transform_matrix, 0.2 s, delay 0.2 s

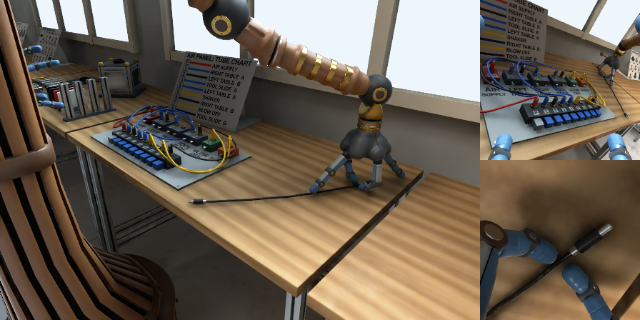R 618 -636 1, 0 0 -100, -45 -89 0, 16, tips 0 -18 163, 146 0 158, 0 18 163, -146 0 157. L 123 296 244, 84 -55 1, -19 -26 95, 195, tips 0 110 179, 110 0 179, 0 -109 179, -109 0 179. Camera -220 -1006 505, 63 64 -44, 72 -70 0
right matrix: 0.893 -0.450 0.000 0.618 -0.450 -0.893 0.000 -0.636 0.000 0.000 -1.000 0.001; gripper: 0.016; thumb: 0.000 -0.018 0.163; index: 0.146 0.000 0.158; middle: 0.000 0.018 0.163; ring: -0.146 0.000 0.157
left matrix: 0.513 -0.188 0.837 0.123 0.795 -0.264 -0.547 0.296 0.324 0.946 0.014 0.244; gripper: 0.195; thumb: 0.000 0.110 0.179; index: 0.110 0.000 0.179; middle: 0.000 -0.109 0.179; ring: -0.109 0.000 0.179

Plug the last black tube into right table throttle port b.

right gripper: 0.006; thumb: 0.000 -0.013 0.163; middle: 0.000 0.013 0.163
left matrix: 0.514 -0.189 0.837 0.123 0.795 -0.262 -0.547 0.296 0.323 0.946 0.015 0.244; middle: 0.000 -0.110 0.179; ring: -0.110 0.000 0.179
